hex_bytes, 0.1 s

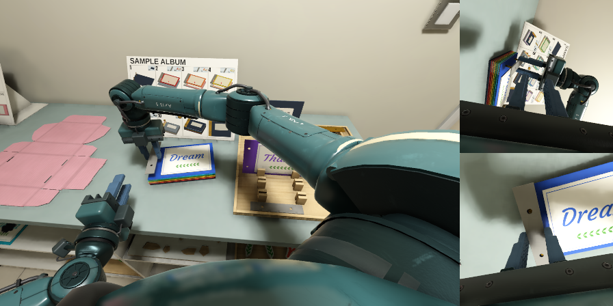R -251 423 429, 1 100 0, 99 -1 12, 27. L -263 370 273, -13 9 99, -8 -99 8, 26. Base. Head -36 44. Camera 486, 0 70 72, 100 0 0

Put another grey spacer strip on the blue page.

7F8803808800800800D8E800800800800800800C3F800800800800800
